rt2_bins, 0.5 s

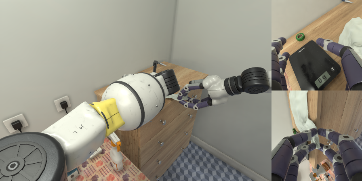R 738 -513 991, 78 21 -59, -57 -16 -81, 0, tips 30 -10 235, 29 14 236, -29 8 236, -29 -15 235. L 923 -349 1045, 81 -29 -50, -46 -85 -25, 101, tips 29 10 233, 29 -117 235, -29 -117 235, -29 117 235. Camera 308 116 1485, 71 -47 -52, -57 -82 -2

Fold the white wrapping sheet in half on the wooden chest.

0 128 128 128 128 128 128 255 128 128 128 128 128 128 128 128 128 128 128 128 132 120 111 128 128 128 127 128 128 128 128 128 128 128 128 128 128 128 128
